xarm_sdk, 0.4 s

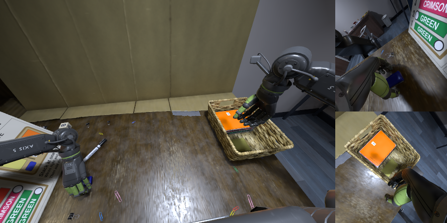R 368 -332 1001, -5 58 -81, 7 -81 -59, 24, tips 15 27 124, 21 67 126, 5 67 125, -13 67 122, -28 69 109. L 292 339 765, 0 0 -100, 99 15 0, 61, tips 15 -9 124, 21 -85 125, 4 -85 126, -13 -86 121, -26 -84 111. Base. Head -8 46. Camera 102 -11 1352, 69 -10 -72, -14 -99 0
right.set_servo_cartesian([368.0, -332.0, 1000.7, -144.1, -0.2, 5.0])
right.set_gripper_position(216)
right.move_thumb(14.9, 27.2, 124.5)
right.move_index(21.0, 66.7, 125.5)
right.move_middle(4.6, 66.5, 125.2)
right.move_ring(-12.7, 67.0, 121.7)
right.move_little(-27.6, 69.0, 109.3)
left.set_servo_cartesian([291.8, 339.1, 764.8, -179.8, 0.1, 98.4])
left.set_gripper_position(540)
left.move_thumb(15.0, -8.9, 124.2)
left.move_index(20.8, -84.7, 125.0)
left.move_middle(4.3, -85.2, 125.7)
left.move_ring(-12.7, -85.5, 121.5)
left.move_little(-26.2, -83.8, 110.6)
base.move(0.0, 0.0, 0.0)
head.move(-8.0, 45.9)

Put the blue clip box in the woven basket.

right.set_servo_cartesian([367.8, -332.0, 1000.8, -144.1, -0.2, 5.0])
right.set_gripper_position(215)
right.move_thumb(14.7, 26.8, 124.4)
right.move_index(21.0, 67.2, 125.5)
right.move_middle(4.6, 66.8, 125.2)
right.move_ring(-12.9, 66.8, 121.4)
right.move_little(-27.8, 68.4, 109.3)
left.set_servo_cartesian([291.9, 340.0, 755.9, -179.8, 0.1, 98.4])
left.set_gripper_position(545)
left.move_thumb(15.2, -8.3, 124.2)
left.move_index(21.5, -85.2, 125.0)
left.move_ring(-12.7, -85.8, 121.5)
left.move_little(-27.2, -87.1, 108.7)
base.move(0.2, -0.1, 0.0)
head.move(-7.8, 45.9)
